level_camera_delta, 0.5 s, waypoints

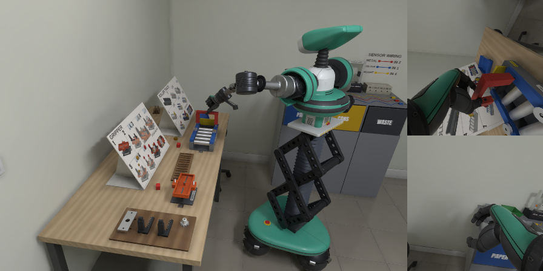R 633 640 2082, -35 79 50, 35 -38 85, 36, tips 15 21 124, 24 73 125, 6 73 125, -10 40 66, -21 39 60. L 45 687 1618, -61 79 10, -16 1 -99, 8, tips 16 -31 124, 16 -62 125, 7 -45 63, -10 -43 56, -22 -42 51. Base. Camera 1686, 1 47 88, 100 -3 0

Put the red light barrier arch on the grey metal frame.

R500500500500500500501t500499500m500500500r500500500l500500500 L500507500500500500492t501484495i502515495m500500500r500500500l500500500 B500500500
